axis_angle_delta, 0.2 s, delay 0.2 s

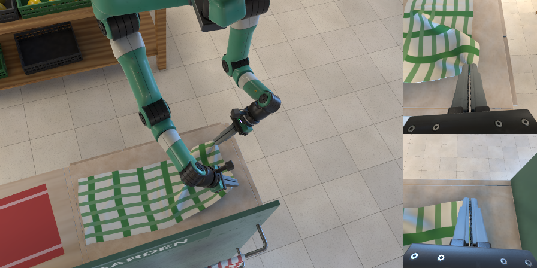R 427 80 1206, 1 66 -75, 100 -2 -1, 2. L 257 71 1203, 9 -68 -73, -99 -13 0, 2. Base. Camera 810 -250 2488, -41 19 -89, 27 96 8

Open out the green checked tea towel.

right position: -0.3 3.4 -4.4; rotation: -0.95 -0.10 0.29 2.8; gripper: 0.1
left position: -0.4 3.3 -4.3; rotation: 0.96 0.04 0.29 2.0; gripper: 0.5
base: 0.0 0.0 0.0
